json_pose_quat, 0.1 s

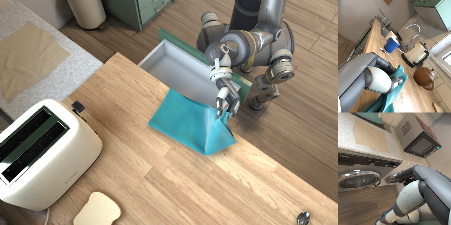R 550 23 1115, 1 0 -100, 100 0 1, 81, tips 13 -10 103, 18 89 104, 3 89 105, -11 90 102, -24 88 86. L 337 668 1024, 60 80 -10, 80 -59 9, 0, tips 18 -41 102, 18 -52 106, 5 -45 104, -11 -42 102, -23 -44 92. Camera 481 965 1696, -1 -43 -90, -99 9 -4
{"right": {"position": [0.550, 0.023, 1.115], "rotation": [0.002, 0.707, 0.707, 0.002], "gripper": 0.081, "thumb": [0.013, -0.010, 0.103], "index": [0.018, 0.089, 0.104], "middle": [0.003, 0.089, 0.105], "ring": [-0.011, 0.090, 0.102], "little": [-0.024, 0.088, 0.086]}, "left": {"position": [0.337, 0.668, 1.024], "rotation": [0.273, -0.649, -0.362, -0.611], "gripper": 0.000, "thumb": [0.018, -0.041, 0.102], "index": [0.018, -0.052, 0.106], "middle": [0.005, -0.045, 0.104], "ring": [-0.011, -0.042, 0.102], "little": [-0.023, -0.044, 0.092]}}

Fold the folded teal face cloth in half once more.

{"left": {"position": [0.346, 0.663, 1.027], "rotation": [0.312, -0.672, -0.317, -0.592], "thumb": [0.019, -0.073, 0.077], "index": [0.016, -0.023, 0.092], "middle": [0.005, -0.036, 0.099], "ring": [-0.011, -0.043, 0.102]}}
